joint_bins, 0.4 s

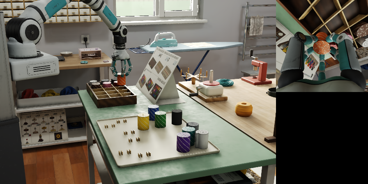R joints -17 52 79 0 48 -53, 667 182 940, 0 0 -100, 34 94 0, 47, tips 0 -32 146, 30 -10 146, 18 25 146, -18 25 146, -30 -10 146. Torso joints 780. Base. Camera -382 -1441 1396, 56 78 -28, 81 -59 -1

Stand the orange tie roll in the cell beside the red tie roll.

126 143 121 128 121 124 52 128 128 128 128 128 128 128 128 128 128 128 128 128 128 128 128 128 128 128
